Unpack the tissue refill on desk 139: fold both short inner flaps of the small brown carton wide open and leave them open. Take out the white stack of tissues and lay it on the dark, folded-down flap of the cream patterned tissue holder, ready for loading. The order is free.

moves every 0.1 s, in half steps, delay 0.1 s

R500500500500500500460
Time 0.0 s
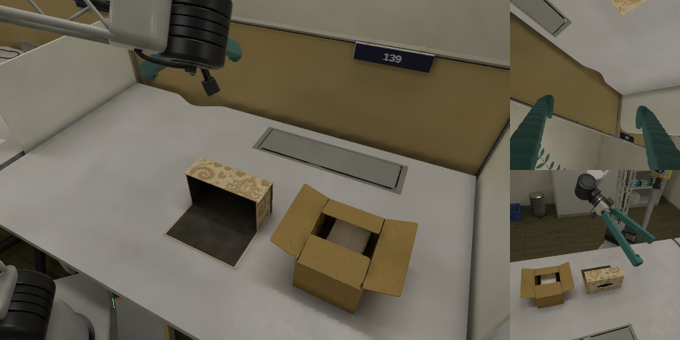C543 R456591453480549585404508472190e357507334

R510502488499500494460
R522506470498498484460
R540512450497496470500
R555516434497494460460
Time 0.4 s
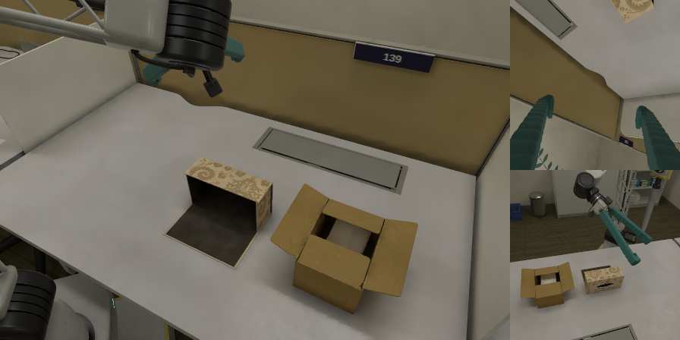C543 R459592449483551584406516471186e356507333

R563518422494492454460
R567520417489492451460
R567522417487490452460
R567522417485488452460
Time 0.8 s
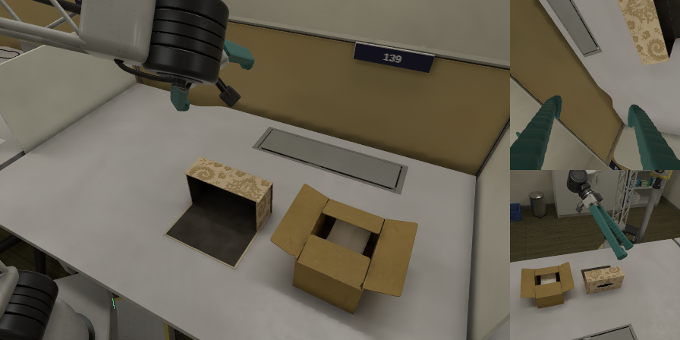C543 R474596431497558581420547463147e352507333

R569524417483486453460
R569522417481484453460
R570524419480482455460
R570526419478480456460
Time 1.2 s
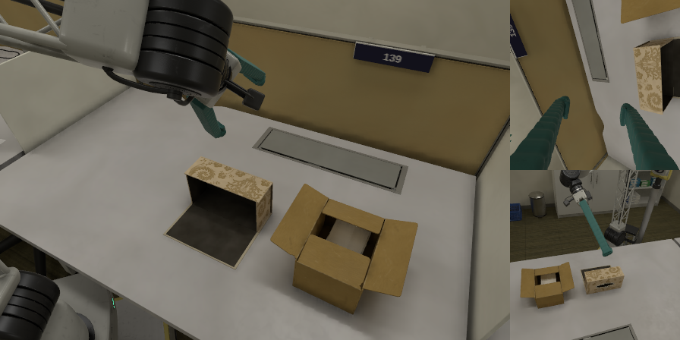C543 R487600415507564576441564451115e353507334

R570528419476478456460
R570528419474478457460
R570530421474474459460
R570530421472472459460
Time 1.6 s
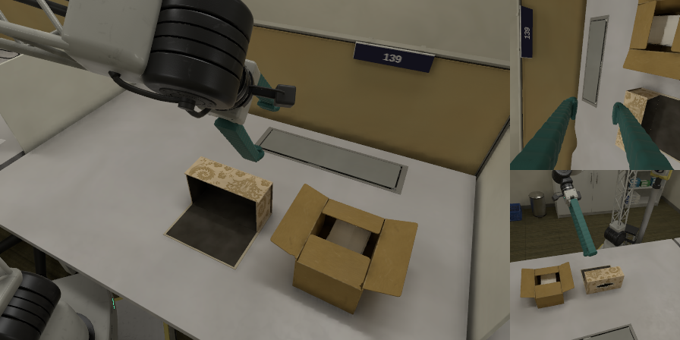C543 R501606398515572568472569434079e358507334

R573534422473470461460
R567534425471468461460
R569538425471466463460
R566538430470464466460
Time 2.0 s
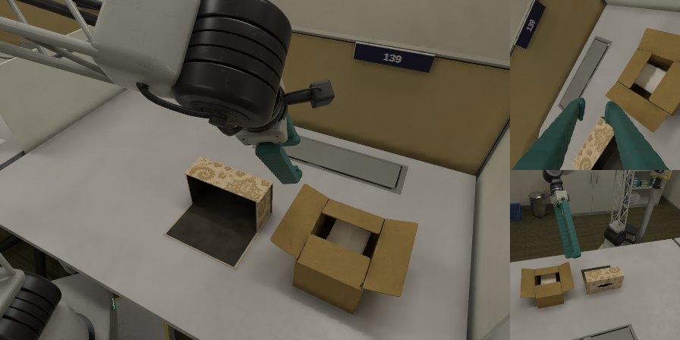C543 R515613382521578559507559420043e367507333

R567542434470462468468
R563542441470460468500
R560546446471458472500
R557546452472458474500
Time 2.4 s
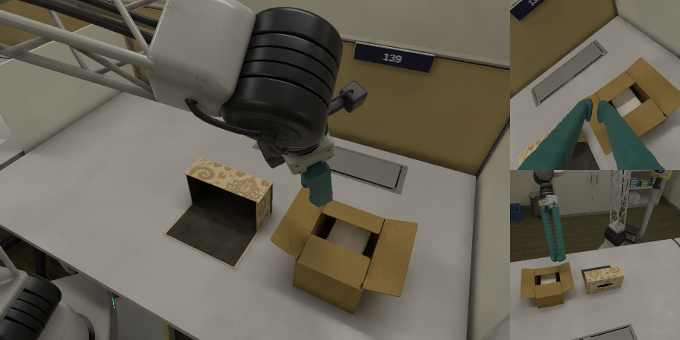C543 R529622369523584550543538418007e378508332

R552552460472456476500
R546554469472456476500
R541558481475456479500
R533558493478456482500
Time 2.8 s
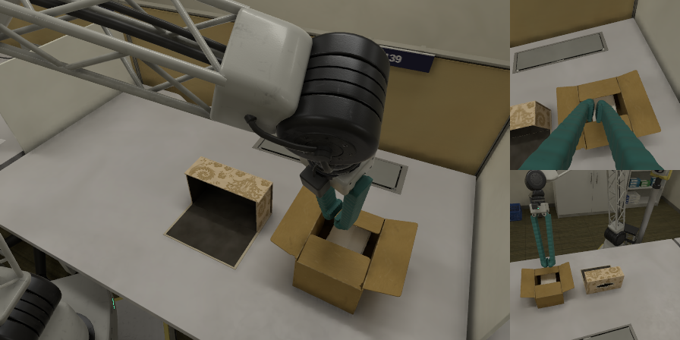C543 R539633361522588541572514432004e390510330

R525550501483464487500
R513538505488474490500
R505520505492484494500
hold
